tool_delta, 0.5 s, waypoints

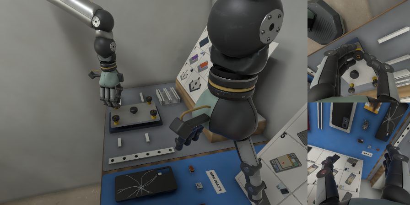R 99 271 226, 0 100 0, -57 0 82, 126, tips 0 -75 145, 23 74 147, 0 74 147, -23 74 147. L -181 396 657, 0 100 -1, 36 1 93, 21, tips 0 19 145, 23 -14 145, 0 -19 147, -23 -13 145. Base. Camera 464, -3 53 85, 100 5 0

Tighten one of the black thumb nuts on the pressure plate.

R500499500500500500500t500500500i500500500m500500500r500500500 L502499500500500634485t500492497i500500500m500507498r500500500 B500500500
